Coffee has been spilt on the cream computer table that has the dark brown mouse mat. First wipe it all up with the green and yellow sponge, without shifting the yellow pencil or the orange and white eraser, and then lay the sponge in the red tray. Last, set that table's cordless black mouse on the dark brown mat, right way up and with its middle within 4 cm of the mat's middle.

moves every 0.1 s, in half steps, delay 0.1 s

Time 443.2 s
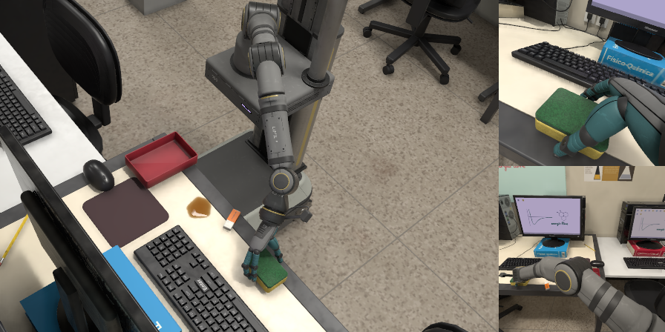C550 R547798412527587458422495438072t513497605i518581606m503582605e539726520

Rt500512500i500489500m500488500
Rt500507500i500496500m500497500
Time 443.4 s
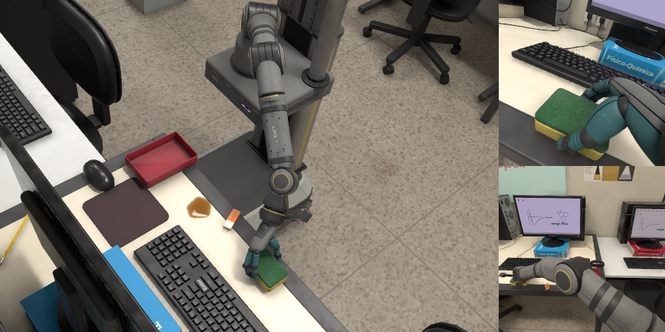C550 R547798412527587458422495438060t513503604i518575605m503575605e539726520

Rt500514500i500492500m500496500
R497494503t501519498i500489499m500495499
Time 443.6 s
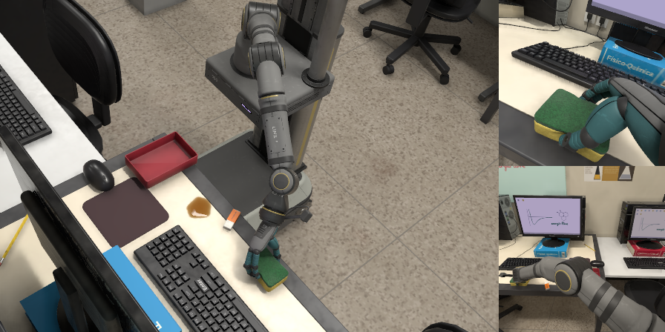C550 R547798412527587458422495438053t513506604i518571606m503571606e539726520

R493474507500498500500
R485452513500494500500t501516498i500489499m500492499
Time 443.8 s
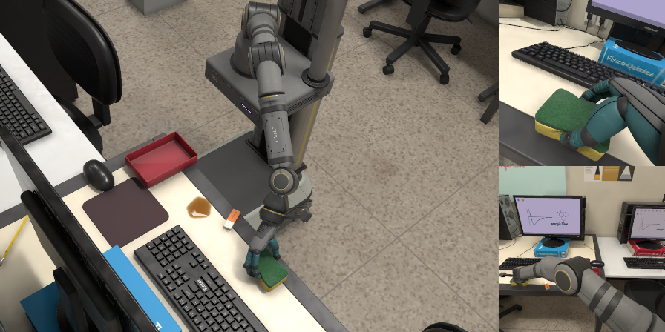C550 R547797412527587458422495438050t513509605i518570606m503572606e539726520

R471442528500484500500t501515498i500489499m500491499
R456444541500472500500t501511498i500492499m500493499
